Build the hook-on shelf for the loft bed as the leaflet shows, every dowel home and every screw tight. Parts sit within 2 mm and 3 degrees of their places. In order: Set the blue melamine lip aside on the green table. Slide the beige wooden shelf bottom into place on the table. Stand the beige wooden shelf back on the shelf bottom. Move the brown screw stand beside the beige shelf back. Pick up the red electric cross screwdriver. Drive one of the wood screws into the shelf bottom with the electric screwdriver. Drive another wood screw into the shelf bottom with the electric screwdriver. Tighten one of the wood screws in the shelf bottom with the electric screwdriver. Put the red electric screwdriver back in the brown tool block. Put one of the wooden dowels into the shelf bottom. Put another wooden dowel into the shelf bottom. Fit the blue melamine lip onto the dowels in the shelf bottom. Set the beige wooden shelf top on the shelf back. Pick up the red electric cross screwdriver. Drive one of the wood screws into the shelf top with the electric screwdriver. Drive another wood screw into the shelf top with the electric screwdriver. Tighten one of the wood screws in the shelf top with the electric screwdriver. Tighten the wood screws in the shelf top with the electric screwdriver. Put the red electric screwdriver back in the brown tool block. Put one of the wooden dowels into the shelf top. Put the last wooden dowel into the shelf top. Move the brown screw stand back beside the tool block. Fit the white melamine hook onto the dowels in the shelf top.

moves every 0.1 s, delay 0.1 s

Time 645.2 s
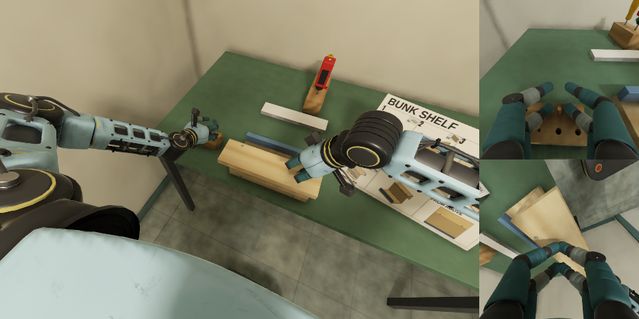C557 R536620319475591534419500441000t518496629i519504630m481505630r481496630e608570250 L472655387536546581592500460016t519516631i519484631m481484631r481516631e407575313 E527556

L500505498
L501503499
L501501499
hold
hold
L501499499
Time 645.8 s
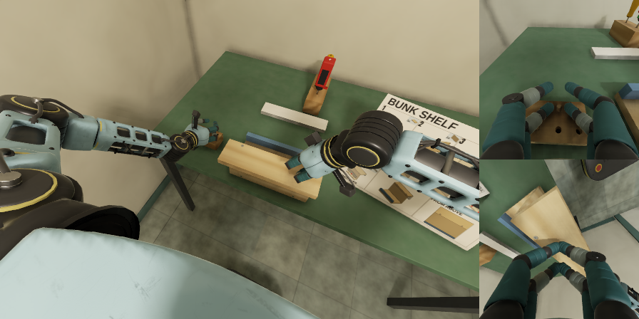C557 R536620319475591534419500441000t518496629i519504630m481505630r481496630e608570250 L472657387536547581592500460016t519516631i519484631m481484631r481516631e408576314 E527556

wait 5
L501499500
hold
hold
L500499499
hold
hold
hold
L500499498
L499499498
hold
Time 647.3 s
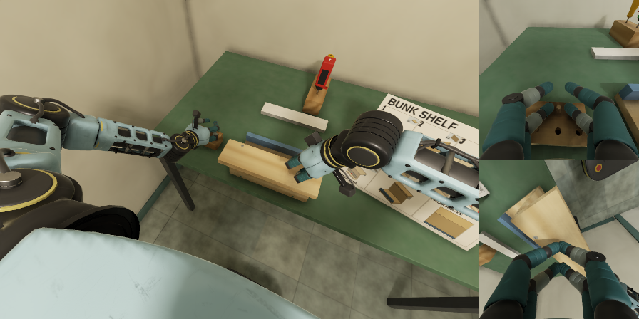C557 R536620319475591534419500441000t518496629i519504630m481505630r481496630e608570250 L472657388536547581592500460016t519516631i519484631m481484631r481516631e408576314 E527556

hold
hold
Lt500495500i500505500m500505500r500495500
hold
Lt500495500i500505500m500505500r500495500
Lt500495500i500505500m500505500r500495500
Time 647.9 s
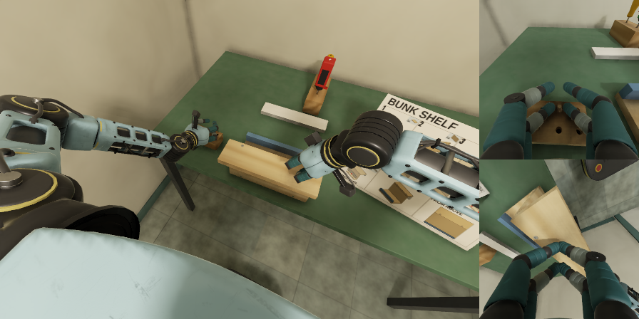C557 R536620319475591534419500441000t518496629i519504630m481505630r481496630e608570250 L472657387536547581592500460008t519512631i519488631m481488631r481512631e408576314 E527556

Lt500495500i500505500m500505500r500495500
Lt500495500i500505500m500500499r500500499
Lt500496500i500505500m500500499r500500499
Lt500499499i500503499m500505498r500495498
Li500502498
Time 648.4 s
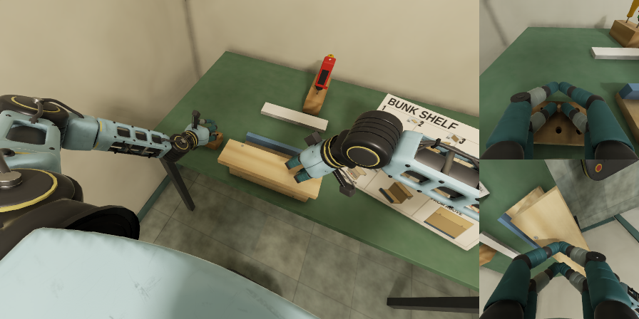C557 R536620319475591534419500441000t518496629i519504630m481505630r481496630e608570250 L472657387536547581592500460000t519506631i519492632m481489631r481511631e408576314 E527556

Lt500498499i500503498m500506499r500493499
hold
hold
Lm500506498
L500497499
